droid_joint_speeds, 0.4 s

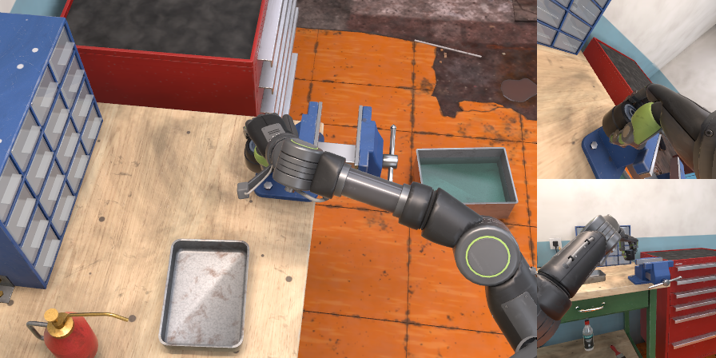R joints 124 8 57 48 90 63 -122, 703 -61 1047, 25 -8 -97, 92 -29 26, 54, tips 16 11 113, 26 84 113, 6 78 114, -12 48 55, -26 46 51. Torso joints 654. Camera 95 349 2057, 45 -32 -83, -61 -80 -3

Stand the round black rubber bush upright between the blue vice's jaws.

[0.32, 0.39, -0.09, 0.32, -0.02, 0.29, 0.12, 0.54, 0.001, 0.018, -0.010, 0.000, -0.016, -0.003, -0.001, -0.015, -0.005, 0.000, 0.000, 0.000, 0.000, 0.000, 0.000, 0.000]
